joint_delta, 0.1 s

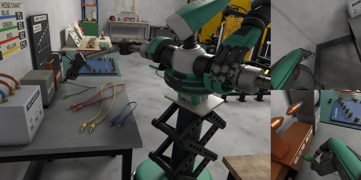R joints 81 86 -78 92 46 -78 144, 511 -630 52, 53 -14 -84, -44 -89 -13, 5, tips 14 32 124, 16 61 125, 6 44 74, -10 41 65, -21 39 59. L joints 134 92 -63 123 102 -108 34, 339 351 362, 0 0 -100, -100 0 0, 96, tips 15 12 123, 21 -106 124, 4 -106 125, -13 -107 122, -28 -104 102. Torso joints 177. Base. Camera 881 644 520, -56 -74 -38, -81 58 5

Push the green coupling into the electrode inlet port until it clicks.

R500500500499500500500499t502500500i500498500m500500500r500500500l500500500 B500500500
